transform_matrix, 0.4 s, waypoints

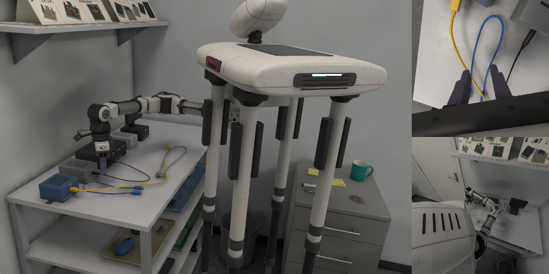R 246 555 97, -7 0 -100, 99 7 -7, 33. Base. Camera -950 537 686, 89 -29 -36, -30 -95 4
matrix: -0.074 0.995 -0.071 0.246 0.997 0.075 0.002 0.555 0.007 -0.071 -0.997 0.097; gripper: 0.033
base: 0.000 0.000 0.000

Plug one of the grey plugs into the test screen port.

matrix: -0.423 0.899 -0.109 0.271 0.906 0.421 -0.047 0.491 0.004 -0.119 -0.993 0.096; gripper: 0.030
